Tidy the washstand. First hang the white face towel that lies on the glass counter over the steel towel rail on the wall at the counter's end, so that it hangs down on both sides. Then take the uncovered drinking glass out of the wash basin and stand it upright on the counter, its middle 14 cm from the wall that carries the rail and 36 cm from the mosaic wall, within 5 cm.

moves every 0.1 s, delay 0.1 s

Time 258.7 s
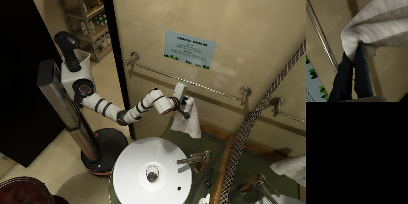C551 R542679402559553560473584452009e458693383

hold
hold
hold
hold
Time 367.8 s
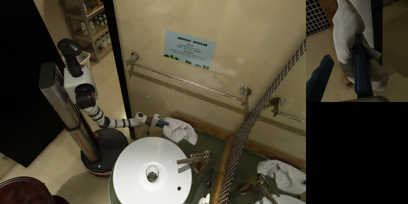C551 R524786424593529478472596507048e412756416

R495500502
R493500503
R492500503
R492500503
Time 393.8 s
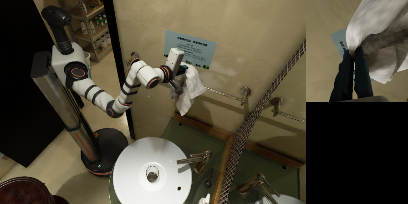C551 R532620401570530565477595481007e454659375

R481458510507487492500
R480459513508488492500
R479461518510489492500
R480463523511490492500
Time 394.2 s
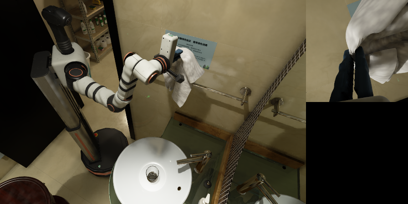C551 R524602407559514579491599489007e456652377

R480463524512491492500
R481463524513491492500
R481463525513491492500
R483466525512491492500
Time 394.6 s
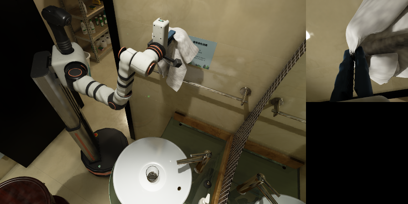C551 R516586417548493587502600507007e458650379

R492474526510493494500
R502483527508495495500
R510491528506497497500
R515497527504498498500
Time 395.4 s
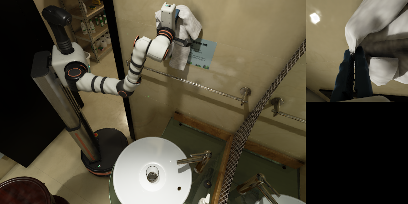C551 R525579439537476590509597522007e465647398

R516499525503500498500
R515499524503500498500
R512499521
R509500516502499499500
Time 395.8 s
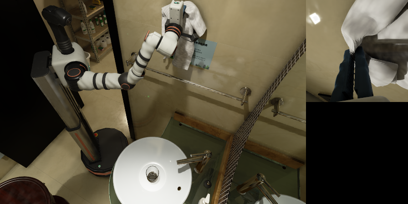C551 R532579449535472589510596526007e466644406

R504500509
hold
hold
hold
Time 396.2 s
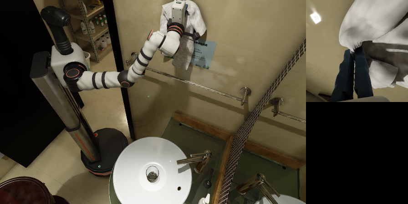C551 R533579450534471589511596527007e466643408

hold
hold
hold
hold
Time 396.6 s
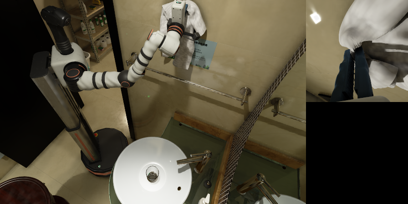C551 R533579450534471589511596527007e466643408

hold
hold
hold
hold
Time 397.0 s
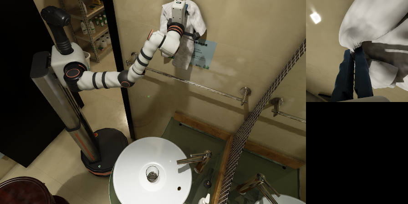C551 R533579450534471589511596527007e466643408

hold
hold
hold
hold
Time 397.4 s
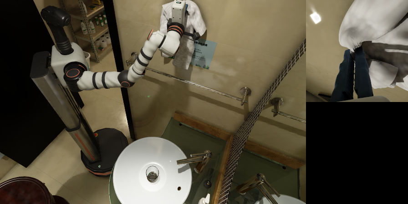C551 R533579450534471589511596527007e466643408

hold
hold
hold
hold
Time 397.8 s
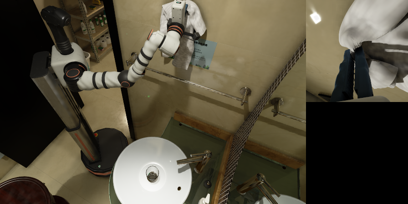C551 R533579450534471589511596527007e466643408

hold
hold
hold
hold
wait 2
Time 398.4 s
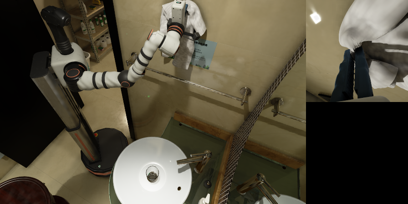C551 R533579450534471589511596527007e466643408

hold
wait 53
R502501505503499500500
R503502503506498499500
R505502502507497498500
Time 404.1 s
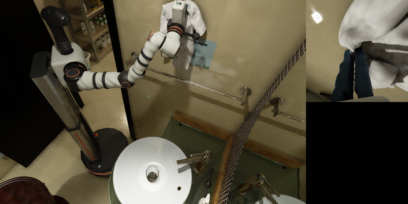C551 R533579449533466588512594532007e466645407

R505503502507497498500
R505503501507497498500
R504503501507497498500
R504503501507496498500
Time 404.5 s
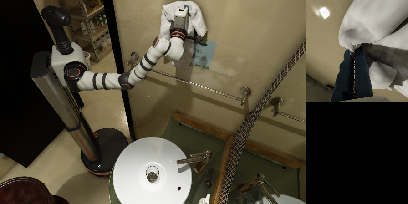C551 R535580449527456586513590542006e466647406

R504503501508496498500
R503503500508497498500
R503503500507497499500
R503503500506497499500
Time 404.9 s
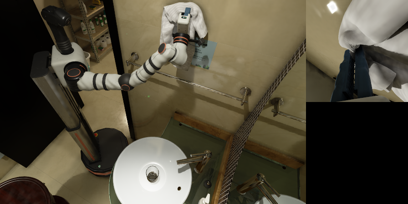C551 R537581448522446581513584552006e466647405

R501503500506498499500
R500501501504499499500
hold
hold
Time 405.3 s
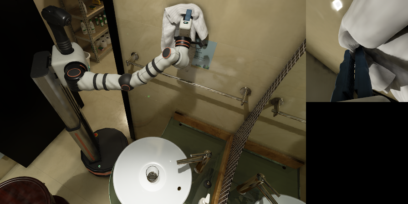C551 R537582447519441579514581557006e466647405

hold
hold
hold
hold
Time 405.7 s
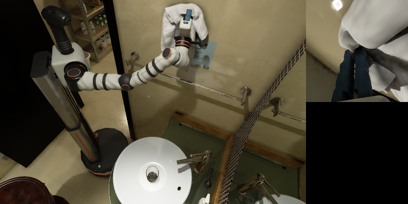C551 R537582447519441579514581557006e466647405

hold
hold
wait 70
R503506500499501500500
R507512497498502501500
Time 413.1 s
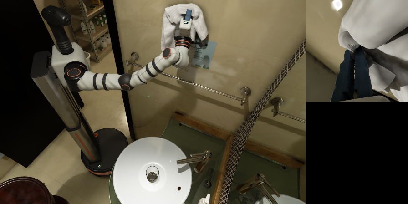C551 R538582447520442579514581557006e466647405

R508516495498502501500
R508517496497503501500
R504517498497503501500
R498515501498502500500
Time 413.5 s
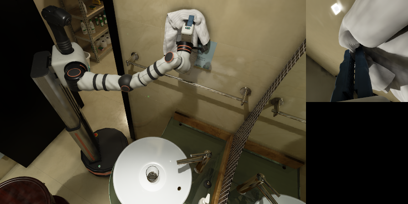C551 R542589445524445580515583553006e466650403

R491511504498501500500
R485507507
R483505509
R483504510499499500500
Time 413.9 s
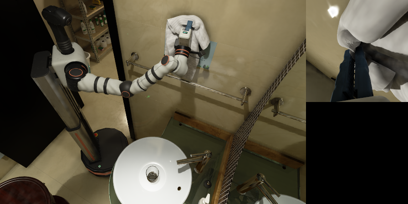C551 R539594446526447581515585551006e465660402

R483504509
R483504509499500500500
R484505509499500500500
R484506509
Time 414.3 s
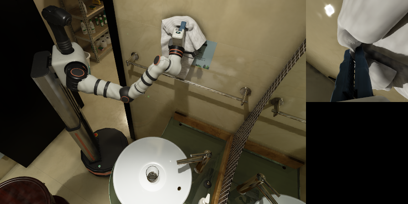C551 R532596449526448581515585550006e463668400

R483506509499499500500
R483505508498499500500
R484504508
R487503508
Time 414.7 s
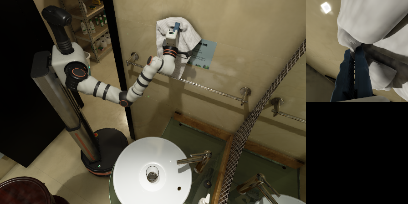C551 R526599452526450582514586548006e461674399

R492501506
hold
R498499502
hold
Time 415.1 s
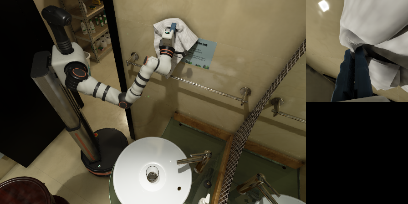C551 R523600454525450583514586548006e460675399

hold
hold
hold
hold
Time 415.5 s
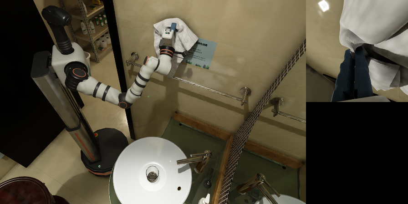C551 R523600454525450583514586548006e460675399

hold
hold
hold
hold
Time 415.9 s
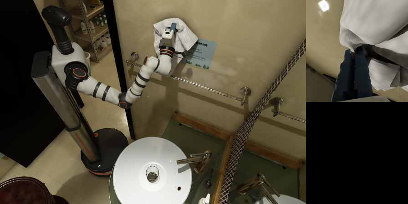C551 R523600454525450583514586548006e460675399

hold
hold
hold
hold
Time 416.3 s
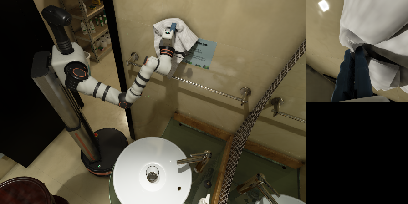C551 R523600454525450583514586548006e460675399

hold
hold
hold
hold
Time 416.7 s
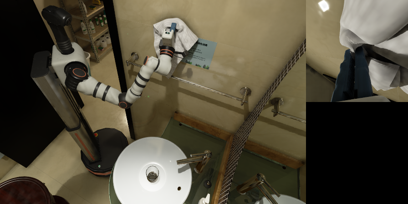C551 R523600454525450583514586548006e460675399

hold
hold
hold
hold
hold
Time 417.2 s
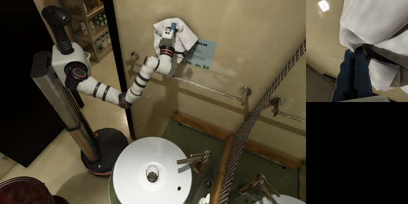C551 R523600454525450583514586548006e460675399

hold
hold
hold
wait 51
R500490501
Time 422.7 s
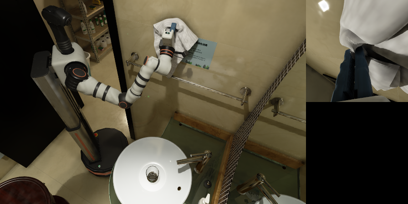C551 R523600454525450583514586548006e460675399

R503480500
R504473500501501499500
R504471498
R507474496502501499500
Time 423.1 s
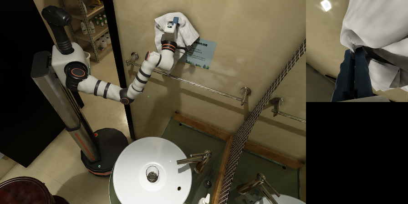C551 R526590452525449582515586549006e464667402

R511479494502501499500
R515487492502501499500
R517494491
R518497491502501500500
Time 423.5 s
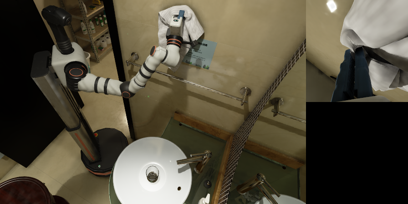C551 R533584449525447581516585551006e466657404

R518498491
R517498492501501499500
R514498494501501499500
R507498498
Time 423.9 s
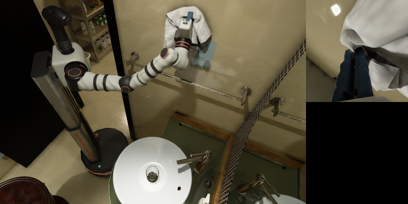C551 R541583445525445580517583552006e466646404

hold
R498499502500500500500
hold
hold
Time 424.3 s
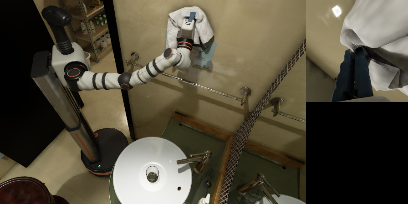C551 R541583444525445580516584552006e466644404

hold
hold
hold
hold
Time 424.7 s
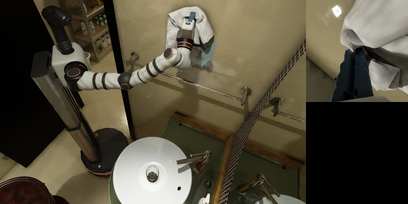C551 R542583444525445580516584552006e466644404

hold
hold
hold
hold
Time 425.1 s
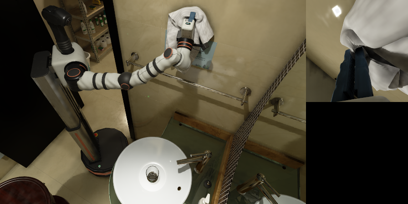C551 R542583444525445580516584552006e466644404

hold
hold
hold
hold
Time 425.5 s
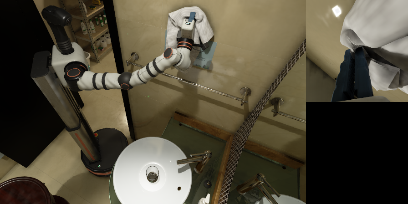C551 R542583444525445580516584552006e466644404

hold
hold
hold
hold
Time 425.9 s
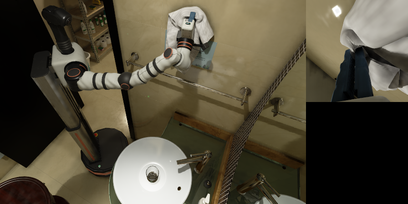C551 R542583444525445580516584552006e466644404

hold
hold
hold
hold
